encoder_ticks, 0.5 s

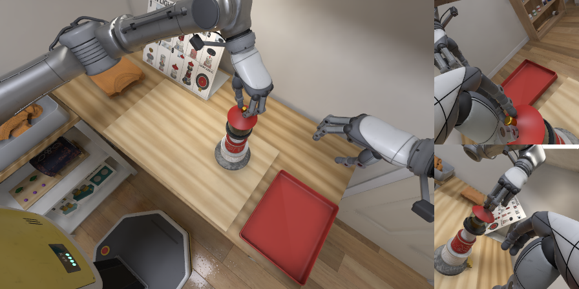R joints 58 77 -34 90 129 -72 -48, 644 -350 1130, 8 27 -96, 28 92 28, 56, tips 13 15 134, 26 86 135, 6 87 135, -11 43 71. L joints 83 21 -45 80 99 -83 -31, 626 -126 1113, 0 -2 -100, 26 97 -2, 12, tips 16 -35 134, 26 -64 136, 6 -62 135, -11 -47 60. Torso joints 720. Base. Camera 324 -247 1537, 36 24 -90, 60 -80 3
2703,2925,1657,3074,3511,1230,1504,56,13,15,134,26,86,135,6,87,135,-11,43,71,2991,2284,1533,2960,3174,1104,1694,12,16,-35,134,26,-64,136,6,-62,135,-11,-47,60,720,0,0,2048

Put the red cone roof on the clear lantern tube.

2703,2925,1657,3074,3512,1230,1504,56,12,15,134,26,86,135,6,87,135,-11,44,71,2998,2285,1538,2957,3179,1099,1696,28,15,-28,134,26,-73,136,7,-73,135,-11,-44,71,720,0,0,2048
